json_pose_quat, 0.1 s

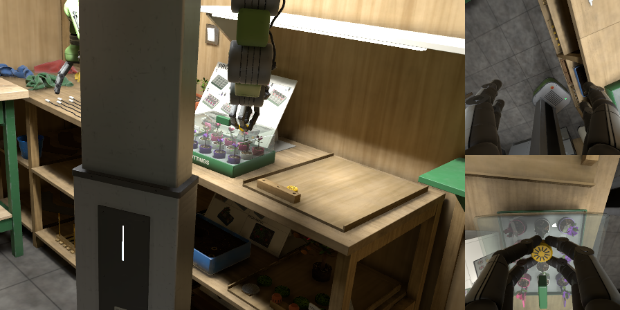R 482 -76 981, 0 0 -100, -94 35 0, 4, tips 20 -8 145, 18 12 145, -18 13 145, -18 -15 146. L 333 461 1059, 0 0 -100, 64 -77 0, 126, tips 18 74 147, 18 -74 147, -18 -74 147, -18 74 147. Base. Camera -1144 -560 1473, 90 29 -33, 33 -94 8
{"right": {"position": [0.482, -0.076, 0.981], "rotation": [0.001, -0.570, 0.821, 0.001], "gripper": 0.004, "thumb": [0.020, -0.008, 0.145], "index": [0.018, 0.012, 0.145], "middle": [-0.018, 0.013, 0.145], "ring": [-0.018, -0.015, 0.146]}, "left": {"position": [0.333, 0.461, 1.059], "rotation": [0.001, 0.940, 0.341, -0.001], "gripper": 0.126, "thumb": [0.018, 0.074, 0.147], "index": [0.018, -0.074, 0.147], "middle": [-0.018, -0.074, 0.147], "ring": [-0.018, 0.074, 0.147]}, "base": [0.000, 0.000, 0.000]}

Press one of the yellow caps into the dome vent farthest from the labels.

{"right": {"position": [0.481, -0.076, 0.979], "gripper": 0.000, "thumb": [0.019, -0.001, 0.141], "index": [0.018, -0.004, 0.138], "middle": [-0.018, -0.002, 0.138], "ring": [-0.018, 0.003, 0.139]}, "left": {"rotation": [0.000, 0.940, 0.341, -0.001]}}
